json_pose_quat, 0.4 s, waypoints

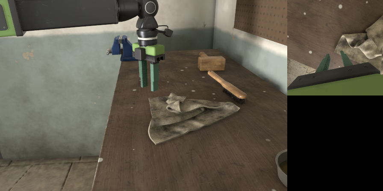R 765 233 936, 0 0 -100, 64 -77 0, 42. Camera 737 -536 1227, 1 92 -39, 100 -3 -4
{"arm": {"position": [0.765, 0.233, 0.936], "rotation": [0.001, -0.941, -0.339, 0.001], "gripper": 0.042}}

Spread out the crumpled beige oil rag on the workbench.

{"arm": {"position": [0.765, 0.233, 0.894], "rotation": [0.000, -0.941, -0.338, 0.002]}}
